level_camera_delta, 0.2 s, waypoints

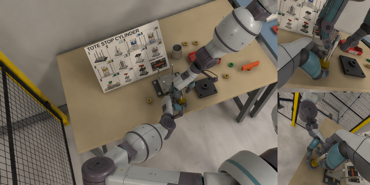R 76 1212 601, 1 100 0, -96 1 -28, 27, tips 22 35 153, 34 82 154, 9 82 155. L 69 1315 601, 64 64 42, 55 0 -84, 22, tips 21 -28 153, 22 -85 155, 9 -56 79. Base. Camera 1350, -11 89 45, 99 12 0

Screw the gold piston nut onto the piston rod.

R500500502500507500501t499500500m500500500 L500499501500500500485t503476494i503522494m500500501 B500500500
